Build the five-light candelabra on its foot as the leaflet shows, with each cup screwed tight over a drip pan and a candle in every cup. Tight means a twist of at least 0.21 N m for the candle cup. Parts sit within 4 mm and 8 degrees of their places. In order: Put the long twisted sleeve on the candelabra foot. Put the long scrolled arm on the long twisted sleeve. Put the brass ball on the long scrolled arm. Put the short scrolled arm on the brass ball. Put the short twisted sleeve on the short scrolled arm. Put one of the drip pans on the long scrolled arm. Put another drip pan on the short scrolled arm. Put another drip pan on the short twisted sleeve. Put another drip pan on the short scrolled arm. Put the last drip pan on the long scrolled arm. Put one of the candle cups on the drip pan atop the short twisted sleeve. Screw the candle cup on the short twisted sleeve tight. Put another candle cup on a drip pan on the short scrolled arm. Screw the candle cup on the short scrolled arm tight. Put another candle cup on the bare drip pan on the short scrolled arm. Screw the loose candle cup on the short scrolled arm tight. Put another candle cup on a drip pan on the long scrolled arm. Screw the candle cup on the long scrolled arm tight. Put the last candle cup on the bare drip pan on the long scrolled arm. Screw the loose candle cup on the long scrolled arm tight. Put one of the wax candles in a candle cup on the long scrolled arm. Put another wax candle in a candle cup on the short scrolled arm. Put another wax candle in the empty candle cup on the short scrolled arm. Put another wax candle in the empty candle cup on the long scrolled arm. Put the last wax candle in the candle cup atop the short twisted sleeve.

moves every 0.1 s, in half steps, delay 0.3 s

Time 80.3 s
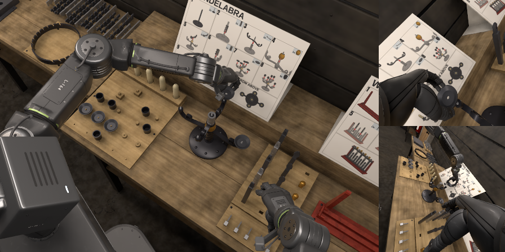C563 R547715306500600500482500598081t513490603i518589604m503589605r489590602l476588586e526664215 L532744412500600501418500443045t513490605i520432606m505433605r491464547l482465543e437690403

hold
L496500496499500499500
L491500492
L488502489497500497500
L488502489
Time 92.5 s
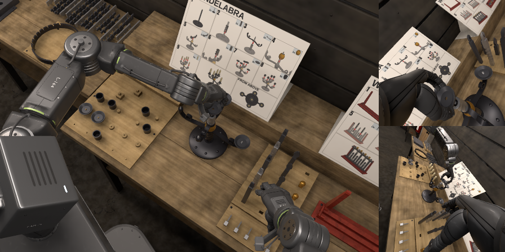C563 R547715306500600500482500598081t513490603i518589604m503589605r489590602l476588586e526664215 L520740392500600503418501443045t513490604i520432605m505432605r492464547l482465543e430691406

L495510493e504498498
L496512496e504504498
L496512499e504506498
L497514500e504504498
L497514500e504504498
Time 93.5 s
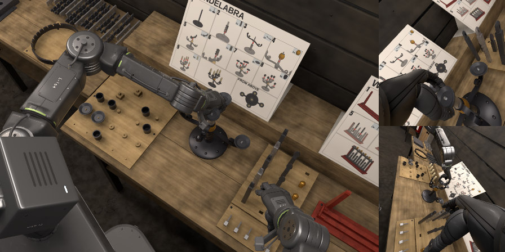C563 R547715306500600500482500598081t513490603i518589604m503589605r489590602l476588586e526665215 L519744391499600504418501443045t513489604i520432605m505432605r492464547l482465543e431690406

L497502500500498500500t500496500i500502500m500502500
Lt500501500i500499500m500499500
L496498499t500501500i500499500m500499500
L490480499t500502500i500498500m500498500
L477460501t500502500i500498500m500498500
L443460511t500506500i500494500m500494500r500500501l500500501e451464516
L408476520t500503500i500497500m500497500r500501503e416470525
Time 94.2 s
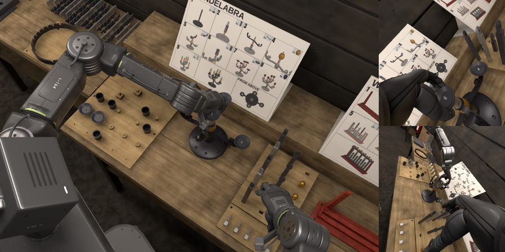C563 R547715306500600500482500598081t513490603i518589604m503589605r489590602l476588586e526665215 L519745391499600504418501442049t513492604i520431605m505430606r492464547l482465543e431690406

L381500526t500506500i500493500m500494500l500502504e391482526
L373518529t500503500i499497500m500497500r500501505l500501503
L370528529t500504500i499497500m500496500l501502503
L371534528t500502500l501501502
L373540526i500499500r500500502l501501502
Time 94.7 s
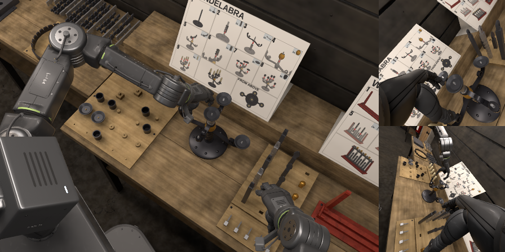C563 R547715306499600500482499598081t513490603i518589604m503589605r489590602l476588586e526665215 L503740394500600504418502442062t513498605i520423605m505424606r492465550l482467546e412686411

L374542525499502501500i500499500
L375546523499506501500r500500502l500500501
L375548523497512500500
L377550524497514500500
L377552524497516500500r500501501l500499501
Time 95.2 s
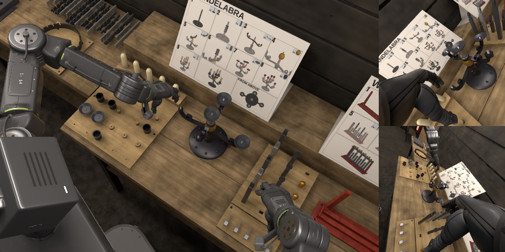C563 R547715306499600500482499598081t513490603i518589604m503589605r489590602l476588586e526665215 L476748401500600504418502443066t512500605i520422605m505421606r492466554l482468549e383692409

L380554524499516501500
L382556521499516501500
L384558523497514500500
L385560524497514500500
L387564525497514500500
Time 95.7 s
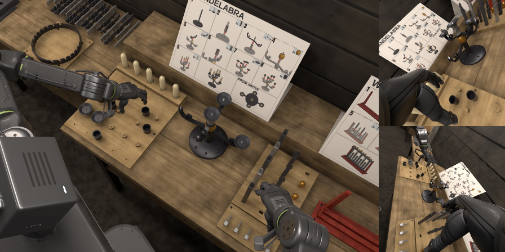C563 R546715306500600500482500598081t513490603i518589604m503589605r489590602l476588586e526665215 L449760406500600502412501453067t512500605i520421605m505421606r492467556l482467550e354695396

L392566525497514500500e461482460
L405572523500512500500e480484477
L420578518500510500500e497490497
L448580510
L475570504
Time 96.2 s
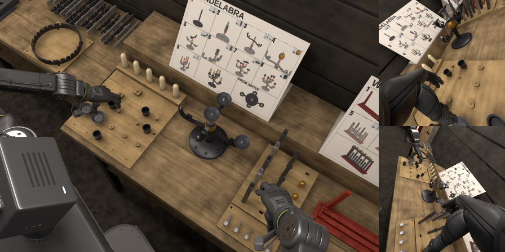C563 R546715306500600500482500598081t513490603i518589604m503589605r489590602l476588586e526664215 L425774412501600500407500463067t512500605i520421605m505421606r492467556l482467550e342691384

L492546501
hold
L500504497
hold
hold
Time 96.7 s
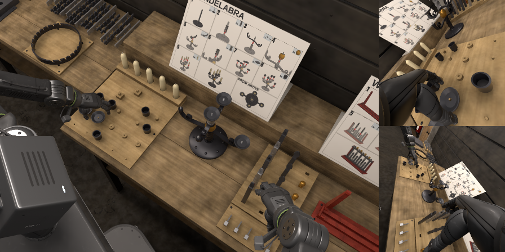C563 R546715306500600500482500598081t513490603i518589604m503589605r489590602l476588586e526664215 L417788414501600500406500466067t512500605i520421605m505421606r492467556l482467550e345693387

L500504497
L500508497t500498500i500502500m500502500
Lt500495500i500504500m500504500
L499502499500502500500t500493500i500507500m500507500
L499500499t500489500i500511500m500511500
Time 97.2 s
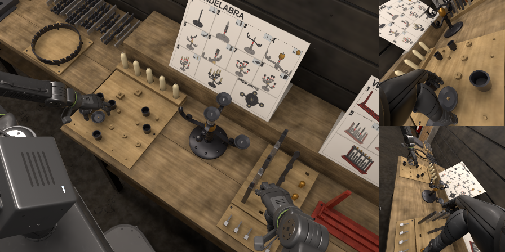C563 R546715306500600500482500598081t513490603i518589604m503589605r489590602l476588586e526664215 L417789414500600500406500466067t512500605i520421605m505421606r492467556l482467550e345694387

Lt500497500i500501500m500501499r500500499
L499500499500502500500t500491500i500504500m500504499r500500498l500500499
Lt501484498i500507499m500506498r500500497l500500498
Lt501480497i500510499m500510498
L500498497r500500497l501500498
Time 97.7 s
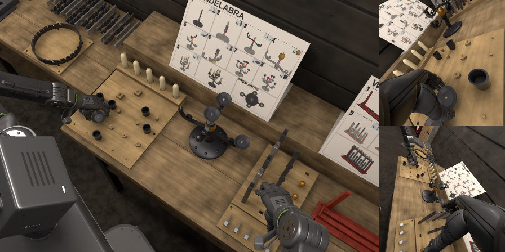C563 R546715306500600500482500598081t513490603i518589604m503589605r489590602l476588586e526664215 L417790414500600500406500467050t513492605i520429606m505429605r492467555l482467550e345694388

Lt501480496i499511499m500510498l501500498
Lr500500498
Lr500500498l500500498
hold
Lt503480497r500500498l500500498
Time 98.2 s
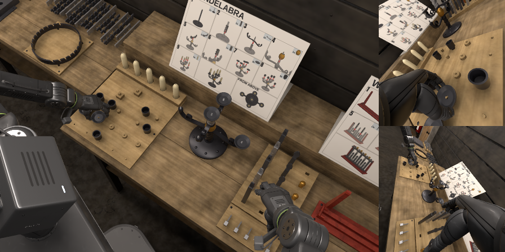C563 R546715306500600500482500598081t513490603i518589604m503589605r489590602l476588586e526664215 L417790414500600500405500468045t512489604i520431605m505431605r492467551l483467547e346694388

L500498497
L501498496
Lr499499499l500499499
hold
hold
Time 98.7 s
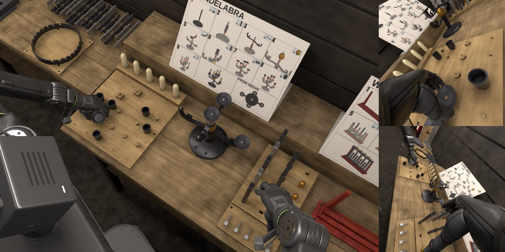C563 R546715306500600500482500598081t513490603i518589604m503589605r489590602l476588586e526664215 L417790413500600500405500468045t512489604i520432605m505431605r492467549l482467544e345694388

L500490497
L500480497m500509499r500499499l500499499
L500464497
L505450497
L523434489500498500500
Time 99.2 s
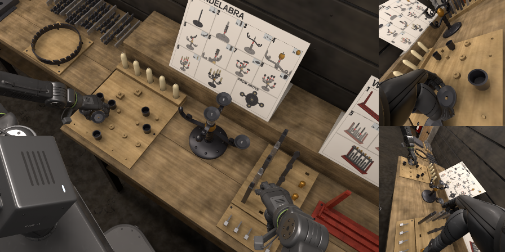C563 R546715306500600500482500598081t513490603i518589604m503589605r489590602l476588586e526664215 L417789413500600500405500468045t512490605i520432605m505432605r491466548l482465543e345693388

L546422482500494500500
L573420472500492500500r500499500
L591426463500490500500
L602436460500490500500
L608442460501488499500
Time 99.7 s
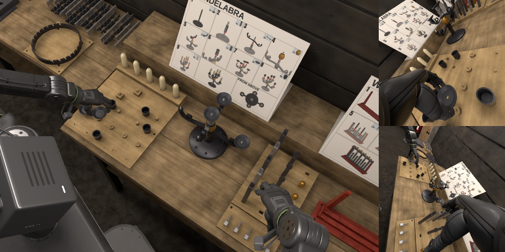C563 R546715306500600500482500598081t513490603i518589604m503589605r489590602l476588586e526664215 L426773410500600500407500464045t513489605i520432605m505432605r492465547l482465543e342691385

L611446457501490499500
L612448455501490499500
L612450455500490497500
L615452455500490497500
L616456453501490499500e637490568
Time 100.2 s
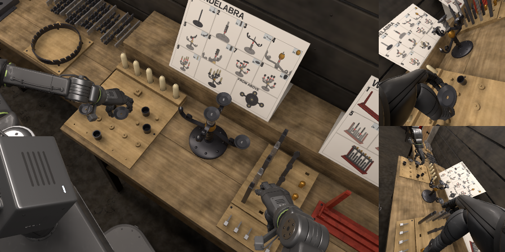C563 R546715306500600500482500598081t513490603i518589604m503589605r489590602l476588586e526664215 L447762402500600500409500458045t513489605i520432605m505432605r492464547l482465543e355694396

L615458452500490500500e648482556
L615458452500490500500e653476542
L618460452501490499500
L618462452501490499500
L618464452501490499500
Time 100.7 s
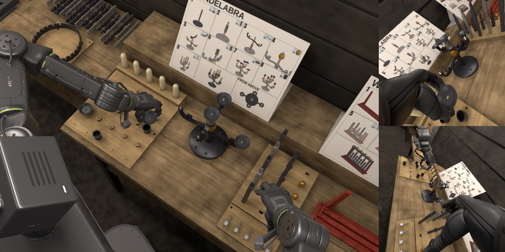C563 R547715306500600500482500598081t513490603i518589604m503589605r489590602l476588586e526664215 L473753392500600500413500450045t513489605i520432605m505432605r492464547l482465543e385692410

L618468452500490497500e644478489
L615472452500492497500e640462475
L597480460e619468469
L575488470e585482474
L543496482e551492481
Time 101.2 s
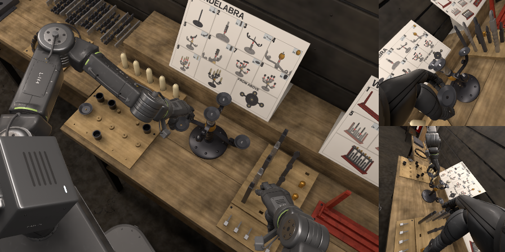C563 R547715306500600500482500598081t513490603i518589604m503589605r489590602l476588586e526664215 L499746381500600500417500444045t513489605i520432605m505432605r492464547l482465543e417687410

Le524502492
hold
L496498502500500500500
Lt501480497i498510499m501508498
hold
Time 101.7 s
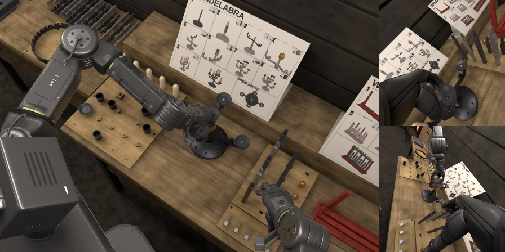C563 R547715306500600500482500598081t513490603i518589604m503589605r489590602l476588586e526664215 L510744377501600500418501443045t513489605i520432605m505432605r492464547l482465543e429684406

hold
L496500496
L492502491e507492495
L491504489e508486494
L491504489501500501500e507486495
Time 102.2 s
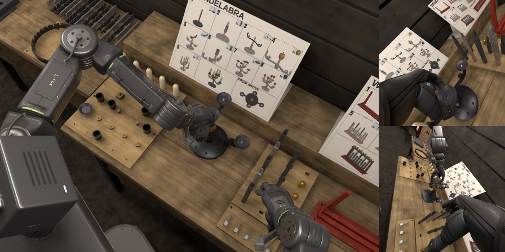C563 R547715306499600500482500598081t513490603i518589604m503589605r489590602l476588586e526664215 L510744377501600500418501443045t513489605i520432605m505432605r492464547l482465543e429684406

L491504489e511490494
L494506489e510492495
L494508492
L494510492
L494510495
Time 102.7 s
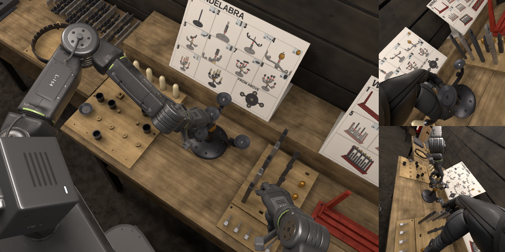C563 R547715306500600500482500598081t513490603i518589604m503589605r489590602l476588586e526664215 L508746375500600501418501443045t513489605i520432605m505432605r492464547l482465543e430682405

L497512497
L497512500
L497512500
L497512500
L497510500
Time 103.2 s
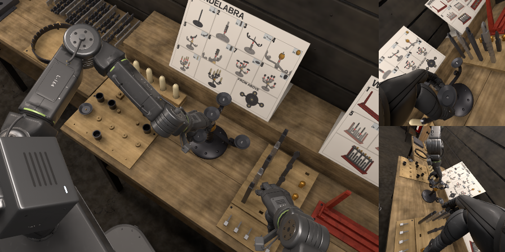C563 R547715306500600500482500598081t513490603i518589604m503589605r489590602l476588586e526665215 L508749374500600501418500443045t513489605i520432605m505432605r492464547l482465543e431683405

L497506500
hold
hold
hold
Lt500481497
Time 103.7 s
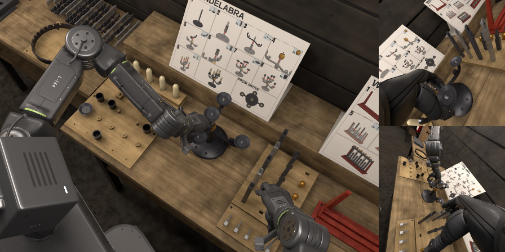C563 R547715306500600500482499598081t513490603i518589604m503589605r489590602l476588586e526665215 L508750374500600501418500443045t513489605i520432605m505432605r492464547l482465543e431684405

L497500500501498499500t500491499i500505499m500504499
Lt501500500i500499500m500500501
L497500500500498500500t501501500m500499500
L496496502t500501500i500498500m500498500
L489478503500500500500t500502500i500498500m500498500
L476458508500504500500t500503500i500497500m500497500
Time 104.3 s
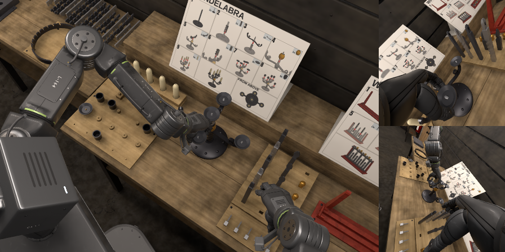C563 R547715306500600500482500598081t513490603i518589604m503589605r489590602l476588586e526665215 L508751374500600501418501442048t513491605i520430605m505431606r492464547l482465543e431684405

L442460523500510500500t500509500i500492500m500492500r500502502l500500502
L406474540500514500500t500503500i500498500m500498500r500502505l500501503e388486529
L381498552500516500500t500505500i500496500m500495500r500501505l501503504
L373514556500518500500r500500503l501502504
L373528556499518501500r500500502l500500503
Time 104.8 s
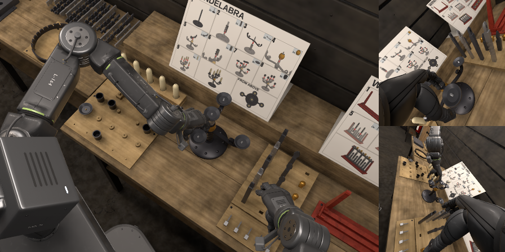C563 R547715306499600500482499598081t513490603i518589604m503589605r489590602l476588586e526665215 L502745377500600501416501445060t513497605i520424605m506425605r492466548l482465544e420681409

L376534553499518501500r500500502l500500502
L377538551499518501500
L378538553499518501500i500499500r500500502l500500501
L378540553499518501500
L380542551500518500500
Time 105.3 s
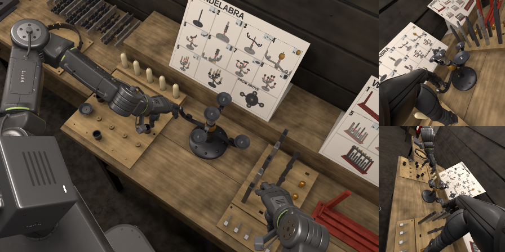C563 R546715306499600500482499598081t513490603i518589604m503589605r489590602l476588586e526665215 L473750390501600501409501458066t513500605i520422605m506421605r492466554l482467549e384688410

L381544550500518500500
L383546551500518500500e387530413
L383548551501518501500e407526415
L385548551501518501500e428514425
L385550551500518500500e445506435
